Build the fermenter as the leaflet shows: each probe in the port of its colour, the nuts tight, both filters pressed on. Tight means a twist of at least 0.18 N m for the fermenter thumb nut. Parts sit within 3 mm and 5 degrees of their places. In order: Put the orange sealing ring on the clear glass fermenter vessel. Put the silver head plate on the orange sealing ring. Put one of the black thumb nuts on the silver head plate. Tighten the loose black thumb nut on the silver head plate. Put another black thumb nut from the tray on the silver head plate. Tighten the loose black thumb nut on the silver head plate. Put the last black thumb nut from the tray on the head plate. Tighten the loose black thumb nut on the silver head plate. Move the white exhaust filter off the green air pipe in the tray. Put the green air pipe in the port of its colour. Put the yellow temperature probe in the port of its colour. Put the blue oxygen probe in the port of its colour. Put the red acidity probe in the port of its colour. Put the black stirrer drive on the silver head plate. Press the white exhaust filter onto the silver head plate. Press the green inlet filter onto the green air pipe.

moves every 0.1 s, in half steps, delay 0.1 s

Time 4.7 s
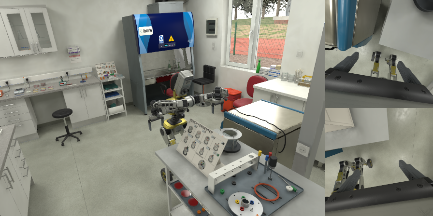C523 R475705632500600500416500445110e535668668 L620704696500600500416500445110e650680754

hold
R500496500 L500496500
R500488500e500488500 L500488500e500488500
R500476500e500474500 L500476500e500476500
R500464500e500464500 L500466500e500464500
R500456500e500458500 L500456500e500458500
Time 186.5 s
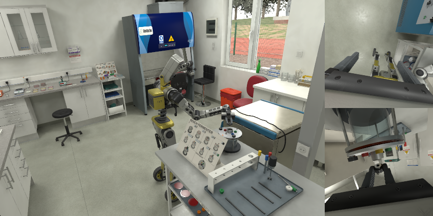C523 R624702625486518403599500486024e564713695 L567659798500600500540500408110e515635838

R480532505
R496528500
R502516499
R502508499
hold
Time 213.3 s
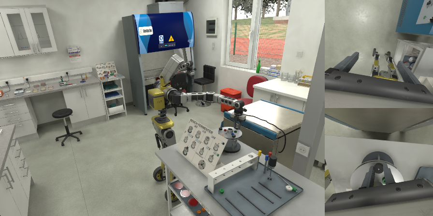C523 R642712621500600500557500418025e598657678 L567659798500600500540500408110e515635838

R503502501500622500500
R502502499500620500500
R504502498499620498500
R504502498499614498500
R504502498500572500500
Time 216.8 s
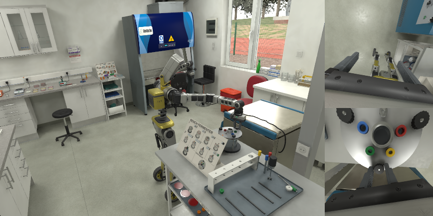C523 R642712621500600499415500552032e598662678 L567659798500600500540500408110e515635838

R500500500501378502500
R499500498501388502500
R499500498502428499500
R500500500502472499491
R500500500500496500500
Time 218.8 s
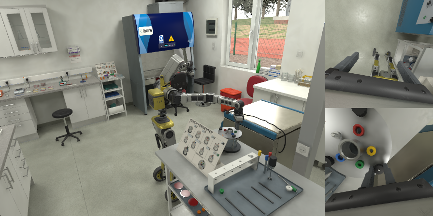C523 R642712622500600500532500595026e598660678 L567659798500600500540500408110e515635838

R502498499498622501500
R502498499498620501500
R502498499498620501500
R502500499497622499500
R502500499497622499500
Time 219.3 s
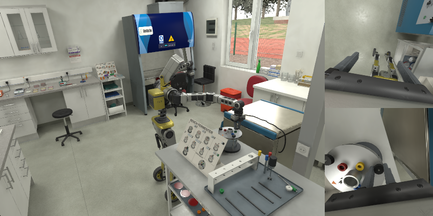C523 R642712622499600500599500514026e598659678 L567659798500600500540500408110e515635838

R501500497500622500500
R501500497500620500500
R501500497500620500500
R502500499500622500500
R500500500500622500500
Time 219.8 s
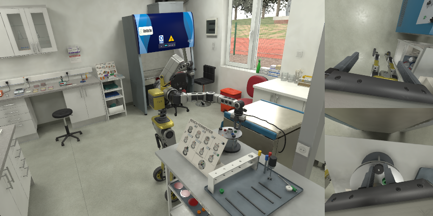C523 R642712622500600500557500418026e598658678 L567659798500600500540500408110e515635838

R500500500500622500500
R500498500500622500500
R500498500500622500500
R500498500500614500500
R500498500500572500500
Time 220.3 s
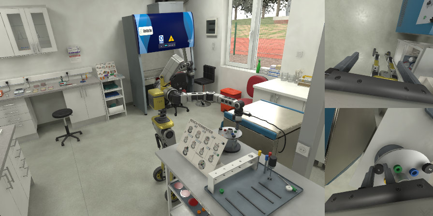C523 R642712621500600500452500412026e598657678 L567659798500600500540500408110e515635838

hold
R500498500500504500500
hold
R501498502500500500514
R501498502500500500506
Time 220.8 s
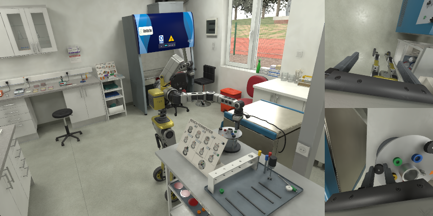C523 R642712621500600500435500424026e598657678 L567659798500600500540500408110e515635838

hold
hold
R499502498500492500500
R499502498500452500500
R500502500500406500500e499510498
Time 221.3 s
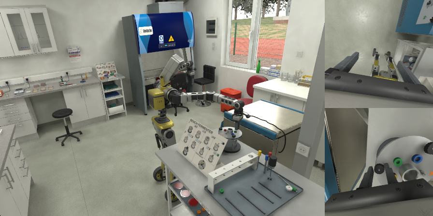C523 R642712621500600500446500416032e598657678 L567659798500600500540500408110e515635838

R500500500500384500500
R500500500500380500500
R498500501500378500500
R498500501500378500500
R500500500500380500500
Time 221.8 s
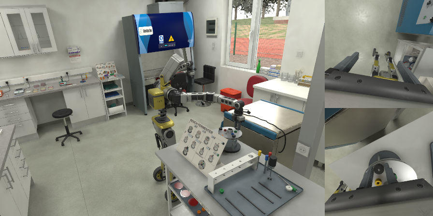C523 R642712622500600500549500413032e598658678 L567659798500600500540500408110e515635838

R500500500500380500500
R499500498500378500500
R500500500500378500500
R500498500500380500500
R500498500500380500500
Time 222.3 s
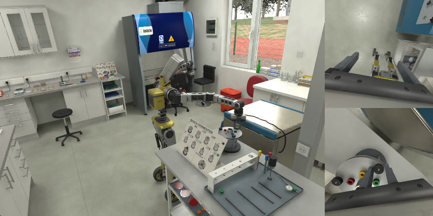C523 R642712622499600500600501505032e598659678 L567659798500600500540500408110e515635838

R500500500500378500500
R500500500500378500500
R500500500502380499500e498510501
R500500500502380499500
R500502500500378500500
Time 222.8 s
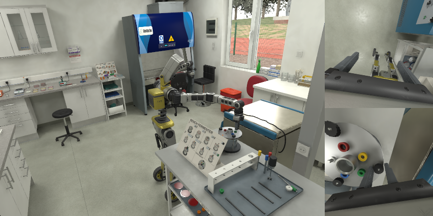C523 R642712622500600500541500591032e598660678 L567660798500600500540500408110e515635838

R500500500500378500500
R500500500500380500500
R500500500500380500500
R500502500500378500500
R500500500500386500500
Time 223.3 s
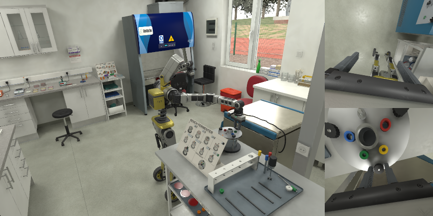C523 R642712621500600500436500577032e598661678 L567659798500600500540500408110e515635838

R500498500500428500500
R500500500500474500491
R500500500500496500500
hold
hold
R500500500500508500495
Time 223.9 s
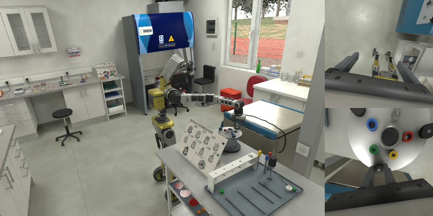C523 R642712621500600500415500553026e598662678 L567659798500600500540500408110e515635838

R500500500500550500500
R500500500500594500500
R500500500500616500500
R500500500500620500500
R500502500500622500500
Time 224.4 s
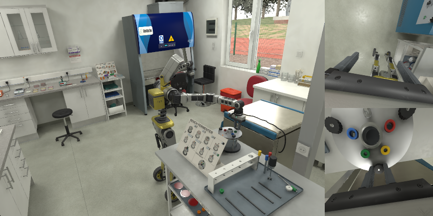C523 R642712621500600500467500594026e598660678 L567659798500600500540500408110e515635838

R500502500500622500500
R500502500500620500500
R500502500500620500500e500502500
R500502500500622500500e500504500
R500502500500622500500
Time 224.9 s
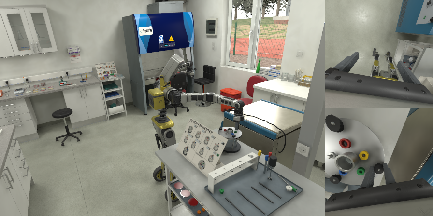C523 R642712622500600500569500572026e598660678 L567660798500600500540500408110e515636838

R500502500500622500500
R500500500500620500500
R500500500498620501500
R500500500498622501500
R500500500500622500500
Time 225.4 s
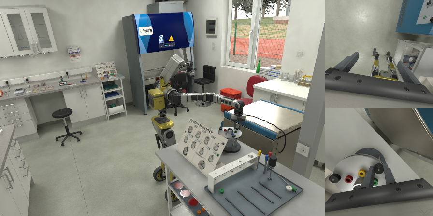C523 R642712622500600500596500470026e598659678 L567659798500600500540500408110e515635838

R500500500500622500500
R500500500500622500500
R500500500500620500500
R500500500500620500500
R500502500500622500500
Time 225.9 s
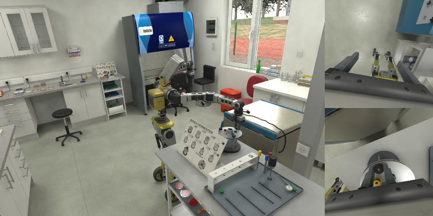C523 R642712622500600500516500401026e598658678 L567659798500600500540500408110e515635838

R500502500500622500500
R500502500500612500500
R500502500500572500500
R500502500500528500500
hold
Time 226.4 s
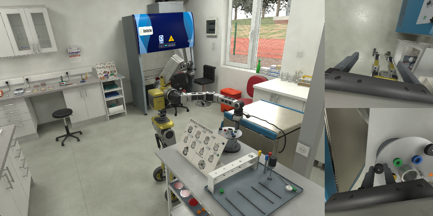C523 R642712622500600500435500424026e598657678 L567659798500600500540500408110e515635838

hold
R500502500500500500515
R500502500500500500505
R500500500500492500500
R500500500500456500500
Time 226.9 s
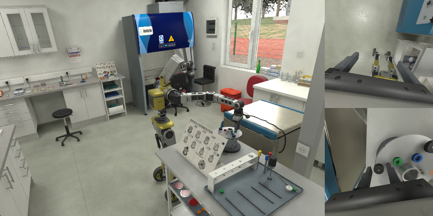C523 R642713621500600500435500424031e598657678 L567659798500600500540500408110e515635838

R500500500500416500500
R502500499500396500500
R502500499500394500500
R500500500500394500500e499508498
R498500501500392500500
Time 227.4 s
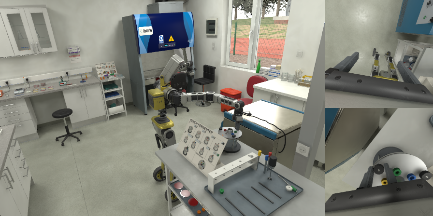C523 R642713622500600500508500400031e598658678 L567659798500600500540500408110e515635838

R500500500500392500500
R500502500500400500500
R500500500500436500500
R500500500500476500491
hold
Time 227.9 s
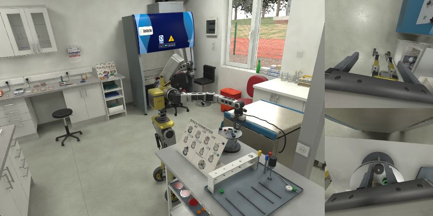C523 R642713622500600500576500435031e598658678 L567659798500600500540500408110e515635838

hold
hold
R500498500500508500495
R500498500500544500500
R499498498500584500500
